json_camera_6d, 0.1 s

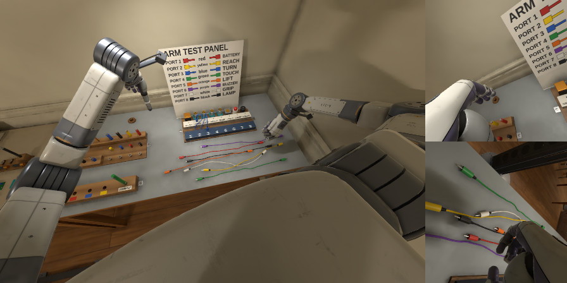R 284 -57 800, -38 1 93, -29 95 -13, 11, tips 18 28 106, 18 66 108, 7 44 74, -10 40 66, -21 39 59. L -255 -167 565, 0 54 84, 46 75 -48, 96, tips 15 12 123, 21 -106 124, 4 -106 125, -13 -107 122, -28 -104 102. Base. Camera 741, 0 -54 -84
{"right": {"position": [0.284, -0.057, 0.800], "rotation": [0.882, 0.312, 0.353, -0.286, 0.950, -0.127], "gripper": 0.011, "thumb": [0.018, 0.028, 0.106], "index": [0.018, 0.066, 0.108], "middle": [0.007, 0.044, 0.074], "ring": [-0.010, 0.040, 0.066], "little": [-0.021, 0.039, 0.059]}, "left": {"position": [-0.255, -0.167, 0.565], "rotation": [0.885, -0.391, 0.252, 0.465, 0.745, -0.478], "gripper": 0.096, "thumb": [0.015, 0.012, 0.123], "index": [0.021, -0.106, 0.124], "middle": [0.004, -0.106, 0.125], "ring": [-0.013, -0.107, 0.122], "little": [-0.028, -0.104, 0.102]}, "base": [0.000, 0.000, 0.000]}

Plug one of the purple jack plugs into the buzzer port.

{"right": {"position": [0.300, -0.053, 0.811], "rotation": [0.969, 0.110, 0.222, -0.085, 0.989, -0.118], "gripper": 0.011, "thumb": [0.018, 0.028, 0.106], "index": [0.017, 0.066, 0.108], "middle": [0.007, 0.044, 0.074], "ring": [-0.010, 0.040, 0.066], "little": [-0.021, 0.039, 0.059]}, "left": {"position": [-0.255, -0.167, 0.565], "rotation": [0.885, -0.391, 0.251, 0.465, 0.745, -0.478], "gripper": 0.096, "thumb": [0.015, 0.012, 0.123], "index": [0.021, -0.106, 0.124], "middle": [0.004, -0.106, 0.125], "ring": [-0.013, -0.107, 0.122], "little": [-0.028, -0.104, 0.102]}, "base": [0.000, 0.000, 0.000]}
